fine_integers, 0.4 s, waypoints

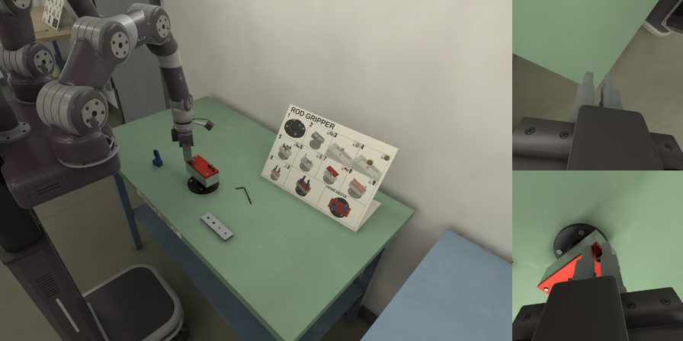R 402 -24 907, 0 0 -100, 48 88 0, 13. L 310 341 1080, 0 -1 -100, -93 -36 1, 13. Base. Camera -69 -892 1602, 54 57 -62, 74 -67 3
40234,-2385,90681,-7721,-30422,-19,1275,30953,34081,107971,25794,-17760,67,1346,0,0,0

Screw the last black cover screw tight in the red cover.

40213,-2406,90773,-6201,-30752,40,0,30991,34055,107969,25798,-17764,60,1346,-1,3,2
